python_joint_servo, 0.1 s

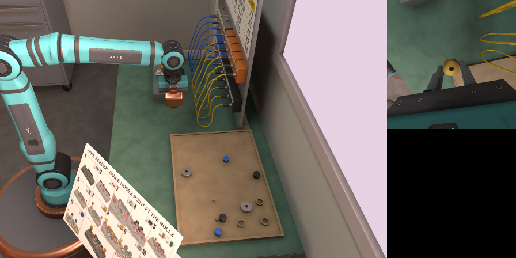R joints 15 -5 104 0 80 96, 589 -146 124, 0 -1 -100, 93 -36 0, 39. Base. Camera 192 -1101 1018, 32 63 -71, 90 -44 2
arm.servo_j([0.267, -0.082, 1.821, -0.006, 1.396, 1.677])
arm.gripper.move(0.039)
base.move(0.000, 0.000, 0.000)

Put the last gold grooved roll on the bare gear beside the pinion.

arm.servo_j([0.145, -0.096, 1.817, 0.001, 1.415, 1.800])
arm.gripper.move(0.000)
